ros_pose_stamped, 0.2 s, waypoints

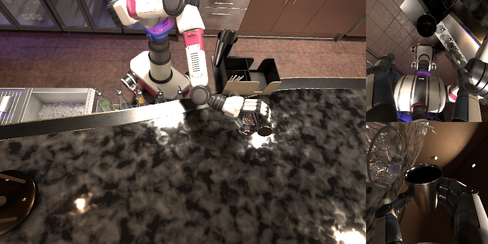R 815 -252 166, 96 28 0, -11 38 92, 48, tips 0 -37 145, 23 30 146, 0 29 146, -23 29 146. L 389 -21 366, 0 0 -100, 0 -100 0, 126, tips 0 76 145, 23 -74 147, 0 -74 147, -23 -74 147. Camera 760 -663 744, -23 34 -91, 74 67 7
right_pose: {position: {x: 0.8147, y: -0.2515, z: 0.1657}, orientation: {x: 0.299, y: 0.641, z: 0.469, w: 0.529}}
right_gripper: {position: 0.0482}
right_thumb: {thumb_x: 0.0000, thumb_y: -0.0366, thumb_z: 0.1447}
right_index: {index_x: 0.0230, index_y: 0.0301, index_z: 0.1463}
right_middle: {middle_x: 0.0000, middle_y: 0.0294, middle_z: 0.1464}
right_ring: {ring_x: -0.0230, ring_y: 0.0286, ring_z: 0.1462}
left_pose: {position: {x: 0.3889, y: -0.0211, z: 0.3657}, orientation: {x: 1.000, y: 0.000, z: 0.000, w: 0.000}}
left_gripper: {position: 0.1261}
left_thumb: {thumb_x: 0.0000, thumb_y: 0.0757, thumb_z: 0.1449}
left_index: {index_x: 0.0230, index_y: -0.0741, index_z: 0.1465}
left_middle: {middle_x: 0.0000, middle_y: -0.0741, middle_z: 0.1465}
left_ring: {ring_x: -0.0230, ring_y: -0.0741, ring_z: 0.1465}

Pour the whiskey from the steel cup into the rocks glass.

right_pose: {position: {x: 0.8137, y: -0.2495, z: 0.1669}, orientation: {x: 0.284, y: 0.638, z: 0.465, w: 0.544}}
right_gripper: {position: 0.0336}
right_thumb: {thumb_x: 0.0000, thumb_y: -0.0213, thumb_z: 0.1417}
right_index: {index_x: 0.0230, index_y: 0.0205, index_z: 0.1444}
right_middle: {middle_x: 0.0000, middle_y: 0.0209, middle_z: 0.1451}
right_ring: {ring_x: -0.0230, ring_y: 0.0211, ring_z: 0.1450}
left_pose: {position: {x: 0.3888, y: -0.0211, z: 0.3657}, orientation: {x: 1.000, y: 0.000, z: 0.000, w: 0.000}}
